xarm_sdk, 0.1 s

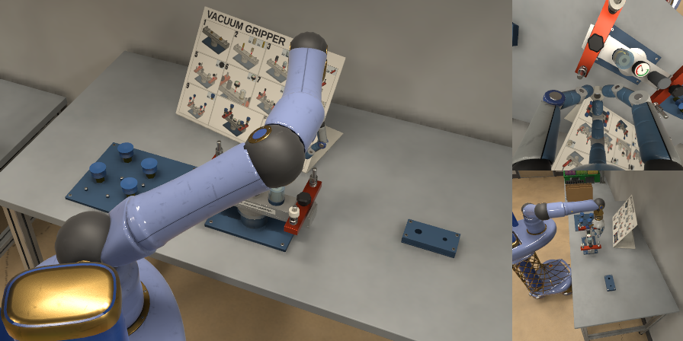R 370 -412 199, 0 1 -100, 53 85 1, 16, tips 0 -16 146, 14 8 146, -14 8 146. Base. Camera -682 -165 1145, 72 -10 -68, -13 -99 1
arm.set_servo_cartesian([370.5, -412.4, 198.6, 179.6, -0.2, 147.9])
arm.set_gripper_position(96)
arm.move_thumb(0.0, -16.0, 146.1)
arm.move_index(13.8, 8.2, 145.6)
arm.move_middle(-13.9, 8.0, 146.0)
base.move(0.0, 0.0, 0.0)

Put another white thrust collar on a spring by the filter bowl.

arm.set_servo_cartesian([358.4, -439.8, 190.5, 180.0, -0.1, 148.1])
arm.set_gripper_position(9)
arm.move_thumb(0.0, -7.9, 142.9)
arm.move_index(4.1, 2.9, 140.7)
arm.move_middle(-3.9, 1.8, 140.9)
